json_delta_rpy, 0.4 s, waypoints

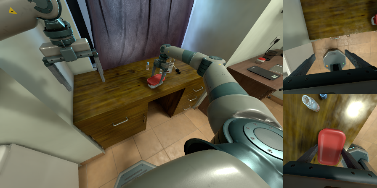R 690 -464 820, -3 21 -98, -98 -21 -1, 97. L 519 41 1085, 0 0 -100, 0 -100 0, 128. Camera 124 -35 1352, 62 -30 -72, -44 -90 0

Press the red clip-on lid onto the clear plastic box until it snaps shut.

{"right": {"position": {"x": 1.0, "y": 0.9, "z": -7.5}, "rotation": {"roll": 0.0, "pitch": 0.2, "yaw": 0.0}, "grip": 0.68}, "left": {"position": {"x": 2.0, "y": -0.6, "z": -0.8}}}
